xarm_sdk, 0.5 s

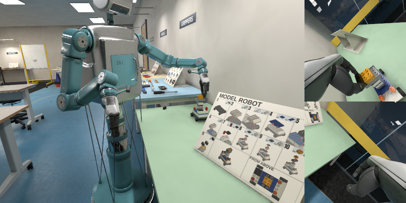R 345 -328 167, 0 0 -100, 71 -70 1, 15, tips 15 26 124, 15 68 125, 7 44 74. L 480 379 179, 1 1 -100, -64 76 1, 15, tips 16 -25 124, 17 -65 125, 6 -45 63. Base. Camera 825 -777 458, -54 80 -27, 84 55 -4
right.set_servo_cartesian([345.1, -328.1, 167.0, 179.7, -0.1, 45.6])
right.set_gripper_position(129)
right.move_thumb(14.9, 26.1, 124.2)
right.move_index(15.1, 67.7, 125.1)
right.move_middle(6.7, 43.6, 74.3)
left.set_servo_cartesian([480.3, 378.5, 179.2, 179.7, 0.6, -139.9])
left.set_gripper_position(133)
left.move_thumb(15.8, -25.0, 124.0)
left.move_index(16.7, -65.5, 125.5)
left.move_middle(6.2, -44.5, 62.8)
base.move(0.0, 0.0, 0.0)

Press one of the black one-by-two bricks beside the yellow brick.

right.set_servo_cartesian([344.9, -328.1, 167.1, 179.7, -0.1, 45.6])
right.set_gripper_position(125)
right.move_thumb(14.8, 25.6, 124.2)
right.move_index(14.8, 67.6, 125.3)
right.move_middle(6.6, 43.7, 74.5)
left.set_servo_cartesian([479.0, 377.2, 168.7, 180.1, 1.2, -139.0])
left.set_gripper_position(1)
left.move_thumb(18.3, -46.0, 118.0)
left.move_index(18.0, -45.4, 119.0)
left.move_middle(6.2, -44.6, 62.7)
